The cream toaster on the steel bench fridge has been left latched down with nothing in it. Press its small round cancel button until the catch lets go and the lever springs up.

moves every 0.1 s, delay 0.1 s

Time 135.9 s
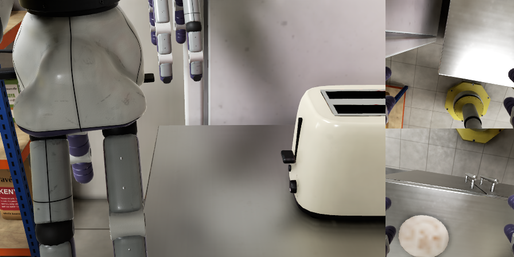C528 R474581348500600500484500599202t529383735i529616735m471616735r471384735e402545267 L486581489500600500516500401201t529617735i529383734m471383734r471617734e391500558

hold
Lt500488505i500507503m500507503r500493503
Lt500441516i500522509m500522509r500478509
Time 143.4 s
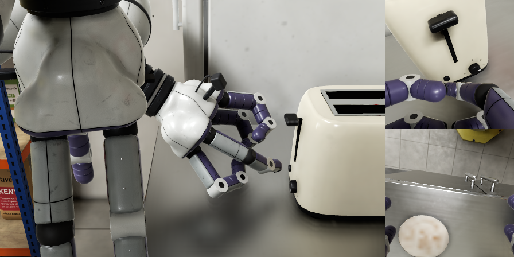C528 R474581348500600500484500599202t529383735i529616735m471616735r471384735e402545267 L532618435583554491472528408000t501500734i529483673m471483673r471518673e437538553

L458474501502499508500
L464468501502499508500
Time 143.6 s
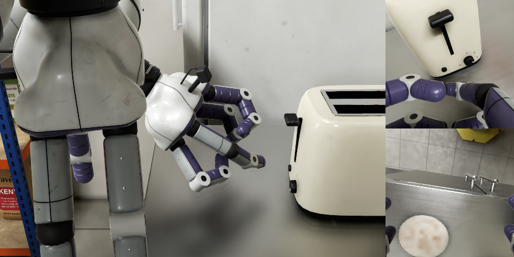C528 R474581348500600500484500599202t529383735i529616735m471616735r471384735e402545267 L523615435581558491470527408000t501500734i529483673m471483673r471518673e434535555

L475469500501499508500
L485475500501500507500e489488502
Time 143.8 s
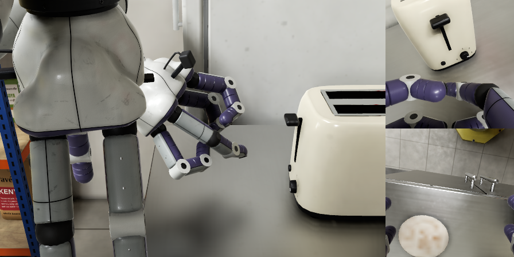C528 R474581348500600500484500599202t529383735i529616735m471616735r471384735e402545267 L515609435578562492469527409000t501500734i529483673m471483673r471518673e430531556

L493486500
hold
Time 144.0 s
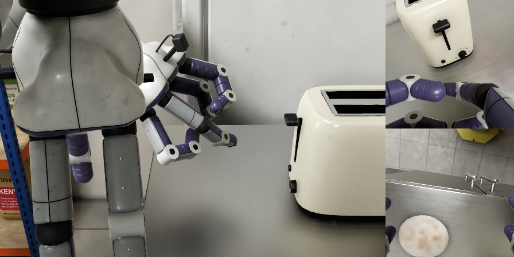C528 R474581348500600500484500599202t529383735i529616735m471616735r471384735e402545267 L511603435575565492468525409000t501499734i529483673m471483673r471518673e427528557

hold
hold
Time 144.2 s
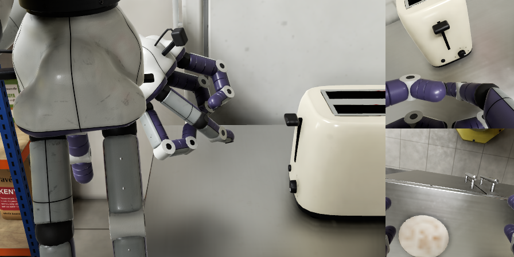C528 R474581348500600500484500599202t529383735i529616735m471616735r471384735e402545267 L511602435574566492467525409000t501500734i529483673m471483673r471518673e427528557

hold
hold
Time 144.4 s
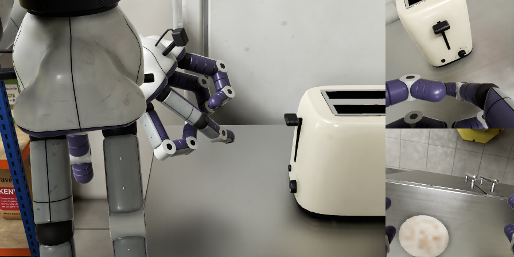C528 R474581348500600500484500599202t529383735i529616735m471616735r471384735e402545267 L511602435574566492468525409000t501500734i529483673m471483673r471518673e427528557

hold
hold
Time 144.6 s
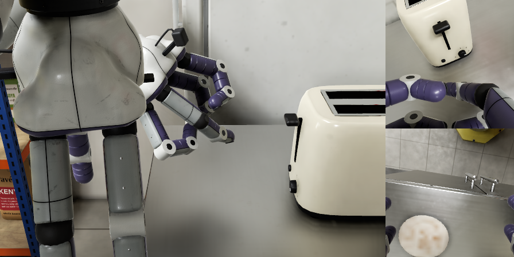C528 R474581348500600500484500599202t529383735i529616735m471616735r471384735e402545267 L511602435574566492468525409000t501500734i529483673m471483673r471518673e427528557

hold
hold
